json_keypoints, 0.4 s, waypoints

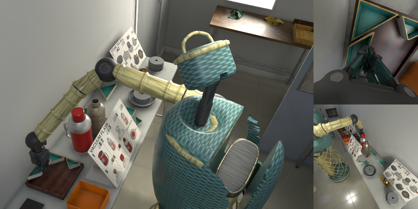R 729 264 86, 1 0 -100, -97 -26 -2, 3. Base. Camera -134 685 1388, 35 -64 -69, -83 -55 9
{"arm": {"points": [727.6, 263.9, 206.4, 740.5, 267.2, 86.6, 718.3, 261.3, 86.2]}, "base": [0.0, 0.0, 0.000]}

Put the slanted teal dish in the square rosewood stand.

{"arm": {"points": [726.8, 263.7, 196.1, 738.4, 266.7, 76.3, 719.1, 261.6, 75.9]}}
